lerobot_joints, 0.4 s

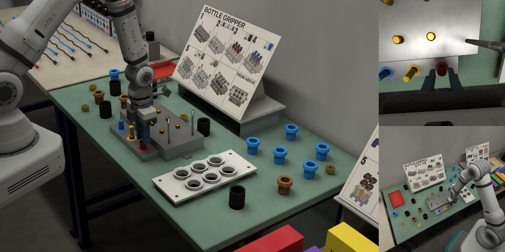R joints 17 41 126 0 13 3, 458 -119 883, 0 0 -100, -33 -94 0, 29. Torso joints 613. Base. Camera -579 -1070 1731, 70 52 -50, 60 -80 1
{"j1.pos": 16.6, "j2.pos": 41.4, "j3.pos": 125.5, "j4.pos": 0.0, "j5.pos": 12.9, "j6.pos": 2.9, "grip.pos": 26, "t1.pos": 613.3, "forward.pos": 0.0, "left.pos": 0.0, "turn_left.pos": 0.0}

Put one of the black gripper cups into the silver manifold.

{"j1.pos": 13.6, "j2.pos": 41.2, "j3.pos": 114.0, "j4.pos": 0.0, "j5.pos": 24.6, "j6.pos": 5.9, "grip.pos": 60, "t1.pos": 613.3, "forward.pos": -0.1, "left.pos": 0.0, "turn_left.pos": 0.0}
